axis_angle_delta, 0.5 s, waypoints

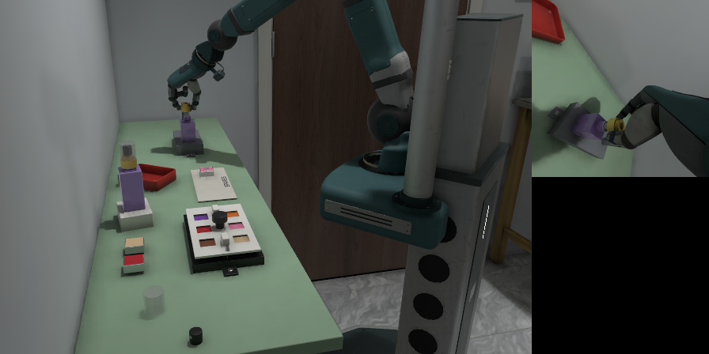R 632 63 931, 25 -34 -91, 81 59 0, 13, tips 14 27 125, 15 67 126, 7 44 66. Camera -290 989 1218, 54 -76 -36, -82 -57 0

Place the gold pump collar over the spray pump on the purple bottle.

position: 0.0 -0.1 -2.1; rotation: 0.15 -0.97 0.18 0.1; gripper: 0.0; thumb: 0.1 0.7 -0.1; index: 0.1 -0.6 -0.1; middle: 0.0 0.0 0.0
